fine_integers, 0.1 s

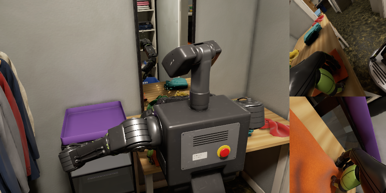R 650 56 819, 40 -6 -91, 11 99 -2, 30, tips 15 27 123, 21 71 124, 4 74 124, -13 71 122, -27 73 109. L 293 89 817, 1 -6 -100, -3 100 -6, 38, tips 15 -21 124, 21 -73 125, 4 -75 125, -13 -72 122, -27 -73 109. Base. Camera -597 308 1580, 90 -18 -40, -22 -97 -6
64974,5646,81906,1405,27235,-546,2966,1514,2747,12277,2062,7065,12444,392,7362,12426,-1260,7072,12176,-2731,7300,10949,29270,8932,81675,-528,31344,-924,3775,1497,-2125,12422,2114,-7263,12522,416,-7536,12458,-1272,-7162,12184,-2718,-7297,10880,0,0,0

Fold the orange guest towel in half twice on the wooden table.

64931,5535,81869,1407,27236,-527,1556,1614,3749,12077,2062,6458,12345,392,6900,12427,-1261,6872,12178,-2731,6992,10949,29206,8899,81475,-538,31387,-808,3105,1545,-2561,12368,2114,-6909,12471,416,-7300,12485,-1271,-6910,12180,-2718,-7160,10880,16,8,1
